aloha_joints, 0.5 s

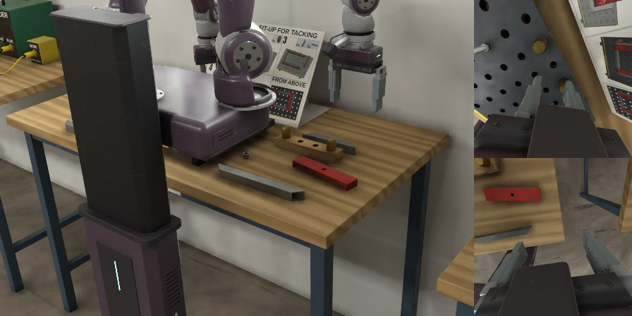R joints 41 -1 19 131 0 31 -41, 244 -349 1118, -1 0 -100, 0 -100 0, 94. L joints 11 35 23 97 -1 24 39, 444 266 985, 1 1 -100, 76 -65 0, 37. Torso joints 834. Base. Camera -872 -970 1603, 68 59 -44, 64 -77 -5
[0.195, 0.618, 0.398, 1.697, -0.015, 0.419, 0.684, 0.39, 0.713, -0.026, 0.339, 2.290, -0.008, 0.549, -0.707, 1.00, 0.834, 0.000, 0.000, 0.000]

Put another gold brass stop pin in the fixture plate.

[-0.170, 0.580, 0.432, 1.747, -0.001, 0.377, 1.037, 0.39, 0.715, -0.026, 0.339, 2.290, -0.006, 0.549, -0.711, 1.00, 0.834, 0.000, 0.000, 0.000]
